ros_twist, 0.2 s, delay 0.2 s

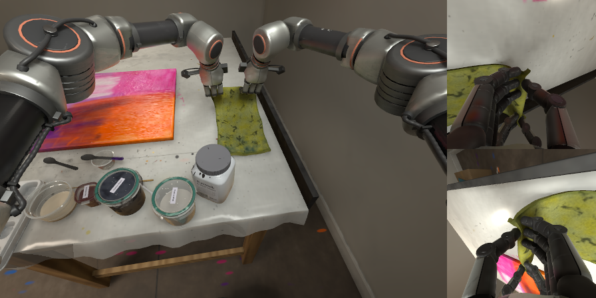R 808 -79 104, 45 15 -88, -88 -9 -47, 2, tips 0 -10 145, 23 8 145, 0 10 147, -23 6 146. L 795 44 104, 48 -5 -88, 88 9 47, 2, tips 0 9 144, 23 -10 146, 0 -11 147, -23 -6 146. Base. Camera 129 1 517, 66 1 -75, 1 -100 0

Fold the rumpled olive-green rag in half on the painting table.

right_twist: {linear: {x: -0.151, y: -0.016, z: 0.051}, angular: {x: -0.08, y: 0.68, z: -0.01}}
right_gripper: {position: 0.000}
right_thumb: {thumb_x: 0.000, thumb_y: 0.000, thumb_z: 0.000}
right_index: {index_x: 0.000, index_y: 0.000, index_z: 0.000}
right_middle: {middle_x: 0.000, middle_y: 0.000, middle_z: 0.000}
right_ring: {ring_x: 0.000, ring_y: 0.000, ring_z: 0.000}
left_twist: {linear: {x: -0.152, y: -0.021, z: 0.048}, angular: {x: -0.04, y: 0.69, z: 0.00}}
left_gripper: {position: 0.000}
left_thumb: {thumb_x: 0.000, thumb_y: 0.000, thumb_z: 0.000}
left_index: {index_x: 0.000, index_y: 0.000, index_z: 0.000}
left_middle: {middle_x: 0.000, middle_y: 0.000, middle_z: 0.000}
left_ring: {ring_x: 0.000, ring_y: 0.000, ring_z: 0.000}
cmd_vel: {linear: {x: 0.000, y: 0.000}, angular: {z: 0.00}}
